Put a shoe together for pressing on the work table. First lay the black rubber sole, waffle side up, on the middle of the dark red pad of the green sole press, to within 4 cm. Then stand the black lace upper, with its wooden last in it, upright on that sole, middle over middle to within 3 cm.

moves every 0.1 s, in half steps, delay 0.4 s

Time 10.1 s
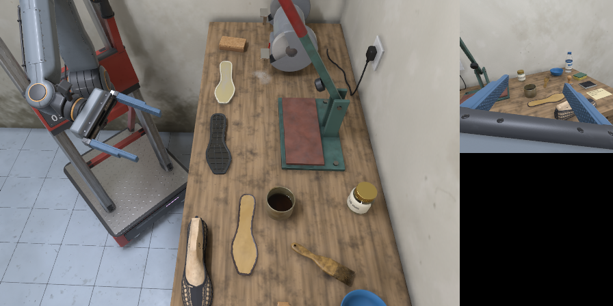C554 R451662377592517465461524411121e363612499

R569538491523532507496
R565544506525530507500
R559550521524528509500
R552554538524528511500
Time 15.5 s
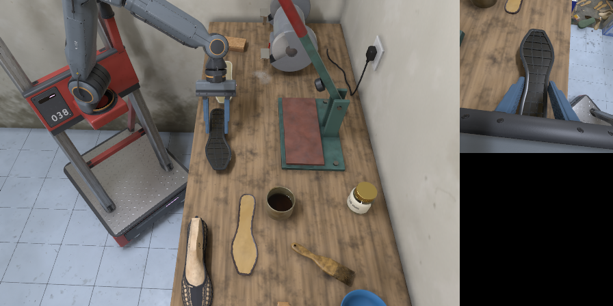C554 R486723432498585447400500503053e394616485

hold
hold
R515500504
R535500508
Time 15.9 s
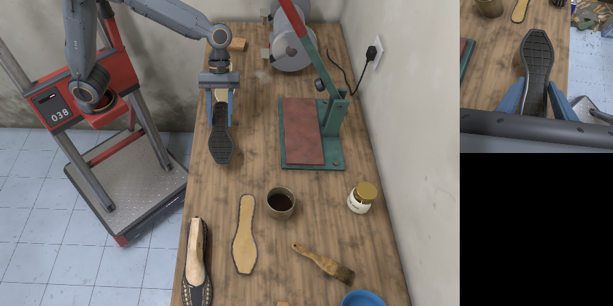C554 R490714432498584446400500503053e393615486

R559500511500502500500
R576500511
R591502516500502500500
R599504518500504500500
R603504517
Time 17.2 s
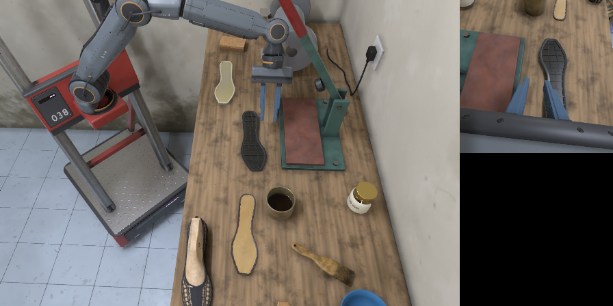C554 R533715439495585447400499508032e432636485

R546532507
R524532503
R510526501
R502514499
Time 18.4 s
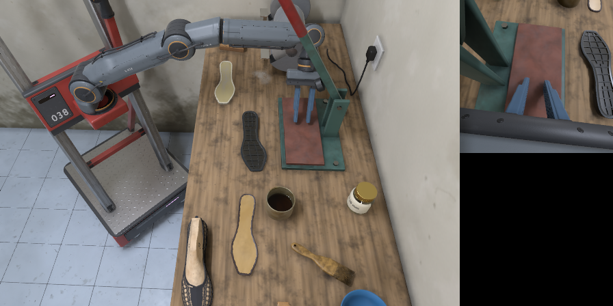C554 R560723444495584446400500508032e458668487

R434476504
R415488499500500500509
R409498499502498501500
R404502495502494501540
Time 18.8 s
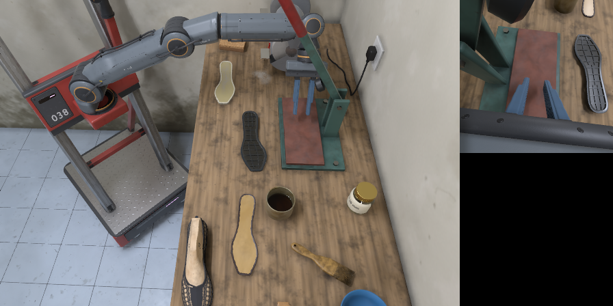C554 R559716446495584446400500508032e456665488

R402502495500492500540
R404502495500492500540
R416502497502492501540
R432502497501494502527
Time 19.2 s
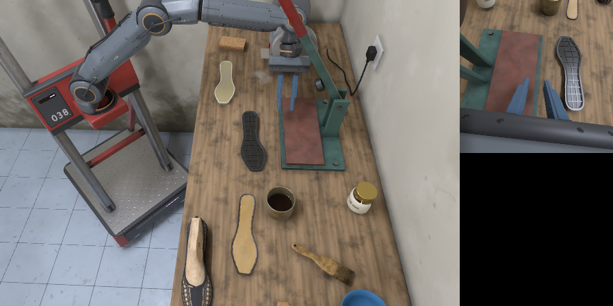C554 R542711447496584446400500507032e439643488

R452500499
R471502500
hold
R498500501500500500500
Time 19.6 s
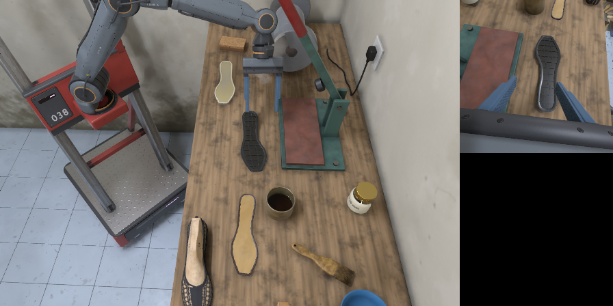C554 R523711445500584446400501501097e420627488

R500500500
hold
R500506494
R499516487
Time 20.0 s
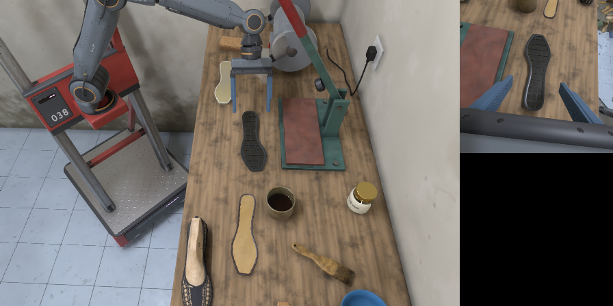C554 R516711445500584446400500500103e413623488

R497532474500500500493
R496546463500502500500
R497554460500502500480
R499556466
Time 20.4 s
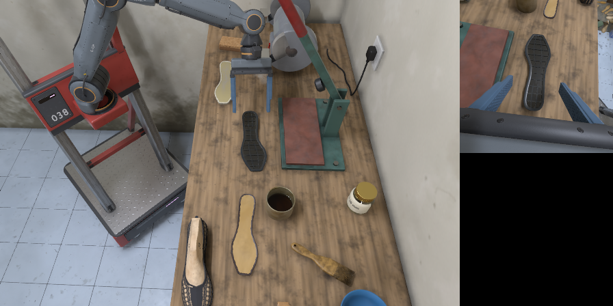C554 R516712445500584446400500500103e413623488

R499546475500500500496
R501536484
R500522492
hold
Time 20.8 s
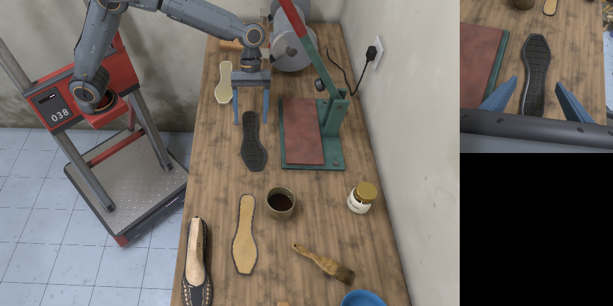C554 R515721438500584446400500501083e416625486

hold
hold
R500500500
R500500500500500500460
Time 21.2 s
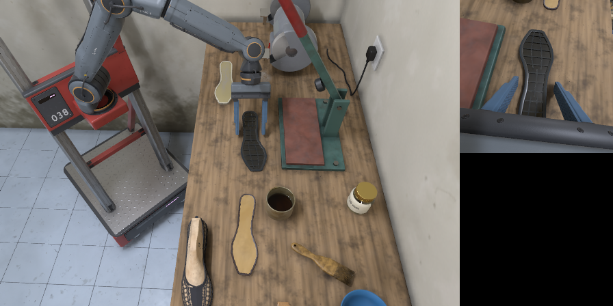C554 R515729434499584446400500501079e419627484

R500500500500500500460
R500500500500500500460
hold
hold
R500500500500500500464
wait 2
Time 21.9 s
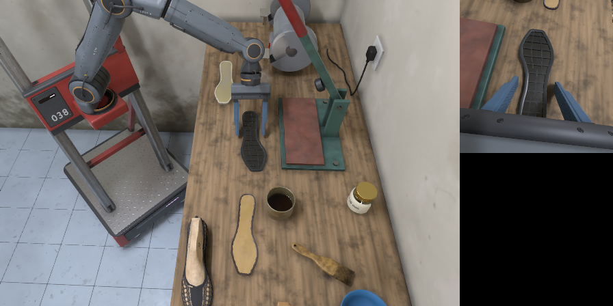C554 R515729434500584446400500501078e419627484

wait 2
R500484500
R500464500
R506444500
R513436499
R517444499
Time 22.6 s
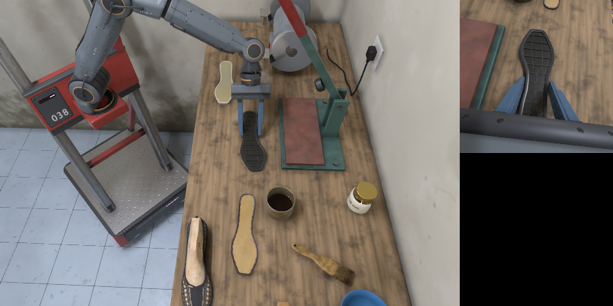C554 R515729434499584446400500501053e419627484

R517462499
R511482499
hold
hold
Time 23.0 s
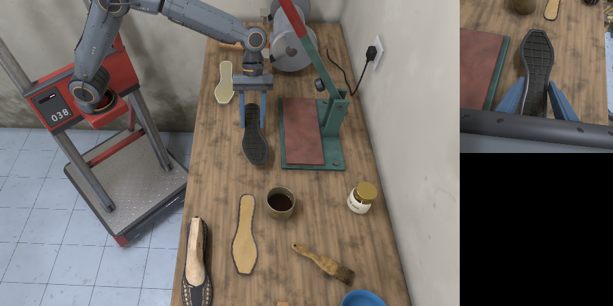C554 R517719434500584446400500500053e417625484

hold
R517500505500502500500
R539500509
R563504514500506500500
R580504519500508500500
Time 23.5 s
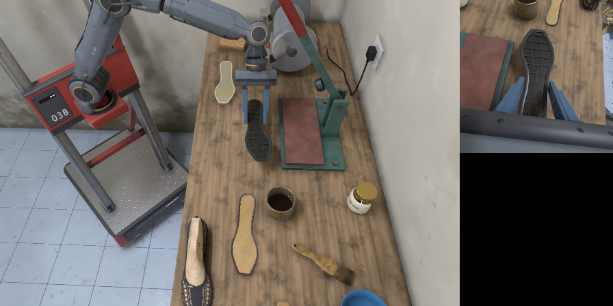C554 R519714434499584446400500501053e417626484

R598506522500508500500
R606504524498506499500
R604504523498504499500
R598506522
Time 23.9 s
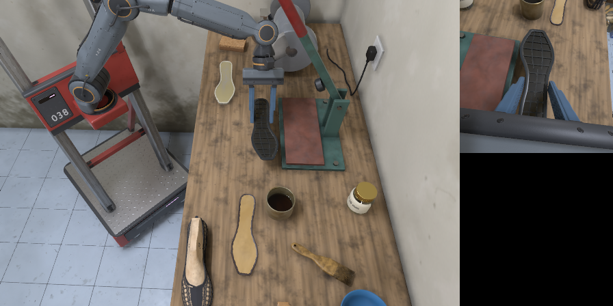C554 R526714436498584446400500503053e425630484

R577518516
R557530512
R532532505
R514530502
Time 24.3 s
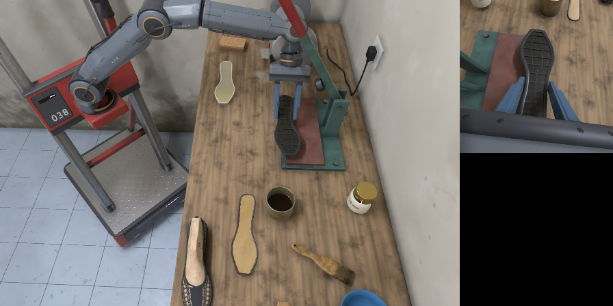C554 R547715441495584447400499508053e445649486

R502516501
hold
hold
hold
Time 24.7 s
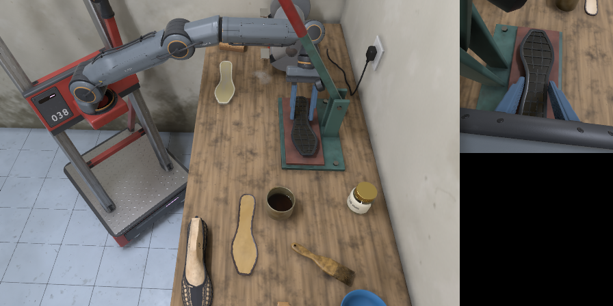C554 R559720444495584447400499508053e458668486

R500502500500500500523
hold
hold
hold
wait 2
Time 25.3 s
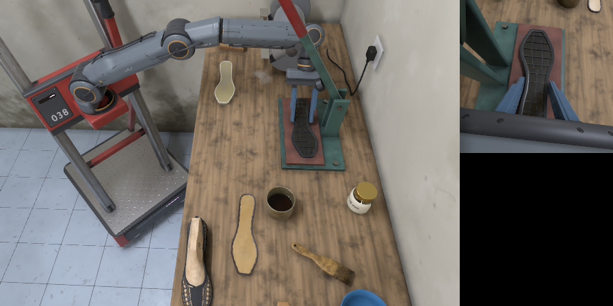C554 R560723444495584446400500508053e458667487

hold
hold
R501482504
R498464508
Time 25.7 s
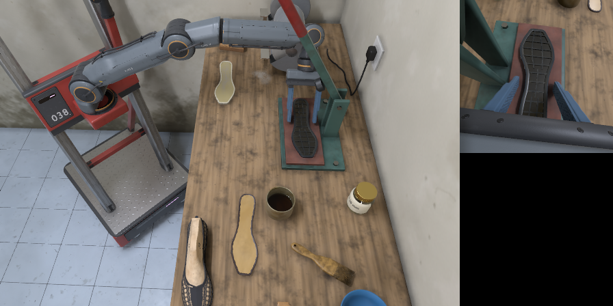C554 R560723444495584446400500508076e458667487

R489444509
R474434503
R451442484
R429464463
R415478449
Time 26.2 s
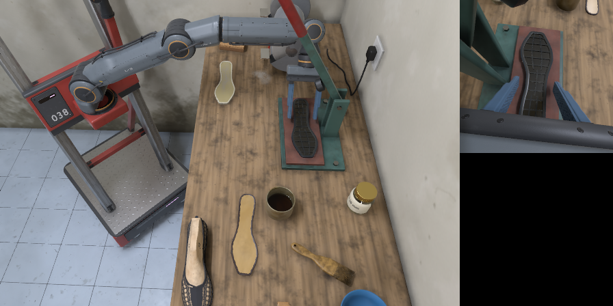C554 R560720445495584446400500508076e458668487

R414484444500500500505
R414484436500498500500
R417486433500498500504
R418486429500498500500
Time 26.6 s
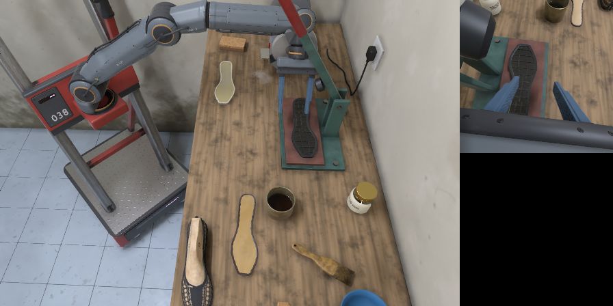C554 R548708440495584446400500508076e448653486

R421488426
R426488423499498502503
R431490420498498501507
R434490417498498501500
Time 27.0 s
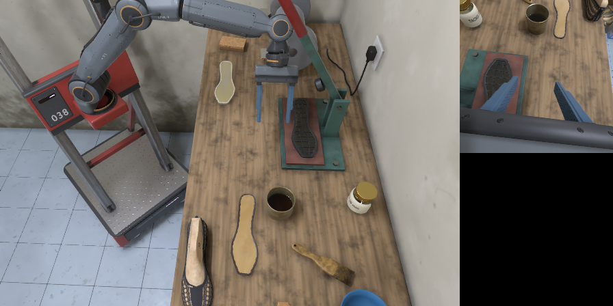C554 R531705427497584446400500507081e431635481

R435490415498498499504
R438494410498496499500
R443492409498496499504
R447496408498498501500
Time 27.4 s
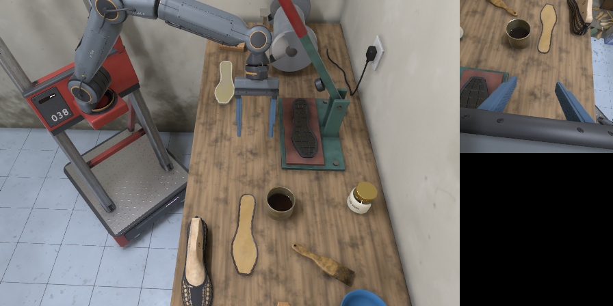C554 R517703412497584445400500505086e418627477

R450494407498498501503
R450496405
R448494404498498499503
R452496407498496499500
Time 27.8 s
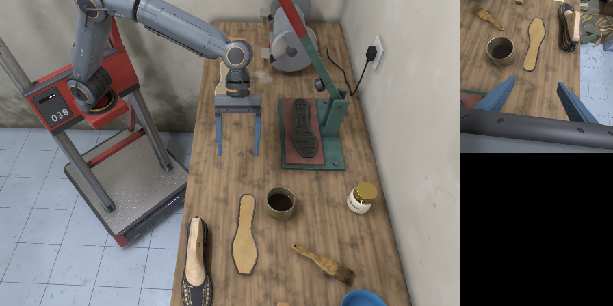C554 R504702394499583445400501502094e408622472

R452496405
R451496403498498501500
R450496405
R454496412498498499500
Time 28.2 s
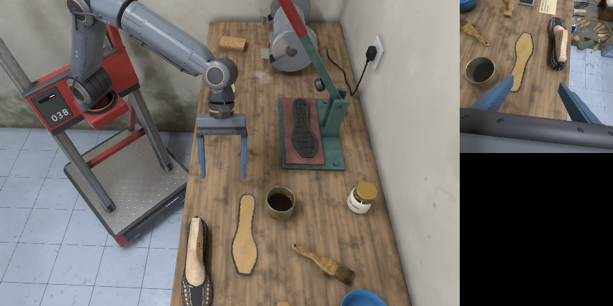C554 R493701374500583444400500501100e404622467

R458496420496498499505
R469496441
R479498457
R488498476
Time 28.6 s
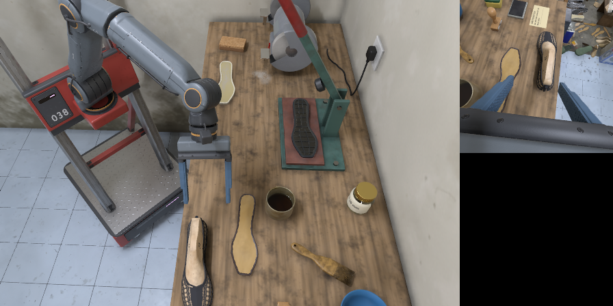C554 R482700351501583444400500499100e402623460

R494500490499500502497
hold
hold
hold
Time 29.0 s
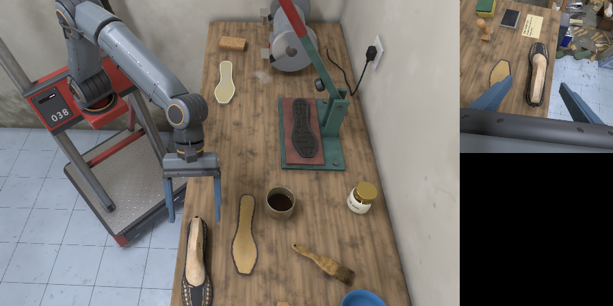C554 R476700340502582443400500498105e401624455

hold
hold
hold
R498512491
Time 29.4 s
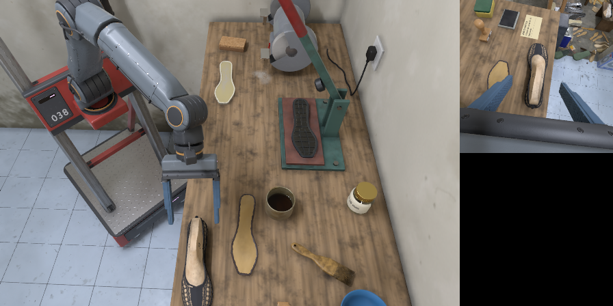C554 R475700339501582443400500498102e401625454

R497524480
R497542468
R494552461500498500492
R496568457
R495572459501500498485
R499570468
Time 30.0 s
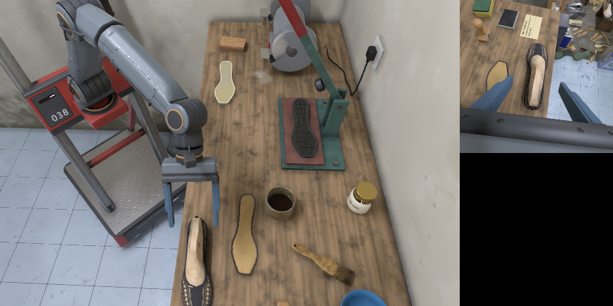C554 R475702337501582443400500498102e401625453

R498558479498500499493
R499544487
R500530492
R501516496
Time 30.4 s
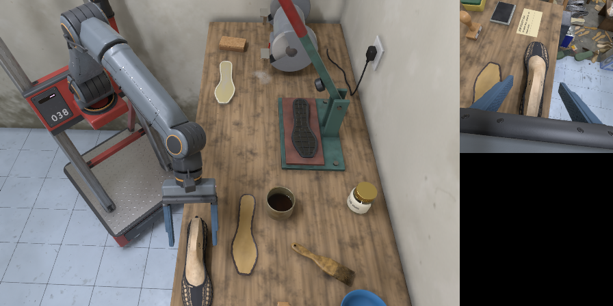C554 R474716329501582443400500497091e405630446

hold
hold
hold
hold
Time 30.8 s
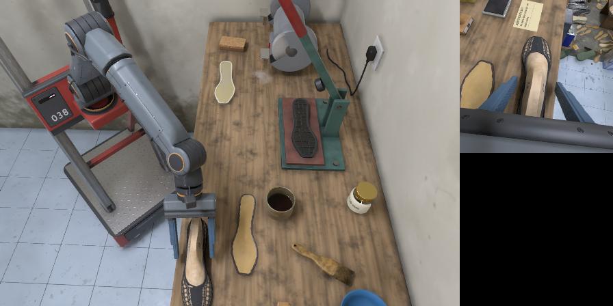C554 R474725325502582443400500497084e407633442

R500500500500500500460
R500500500500500500460
R500500500500500500460
hold
R500498500500500500460
R498500501500500500480
hold
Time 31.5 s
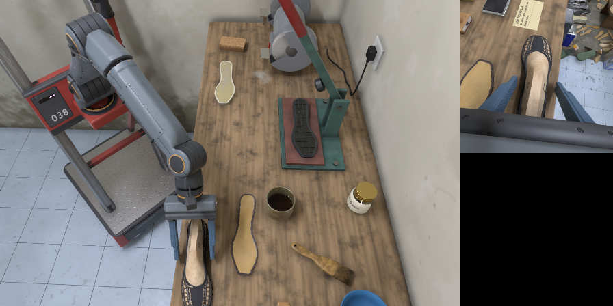C554 R474726325502582442400500497084e407633442

hold
hold
hold
hold
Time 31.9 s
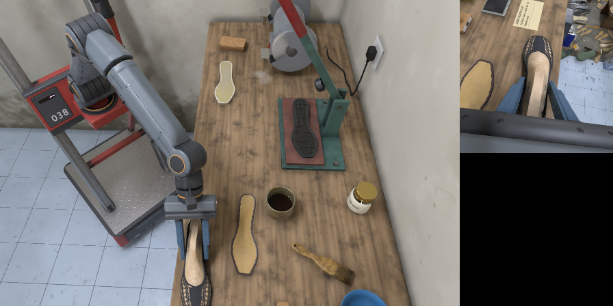C554 R474726325502582442400500497051e407633442

R500478500
R500454500
R505424505
R507412510
R510418515
R511442513
R508474509
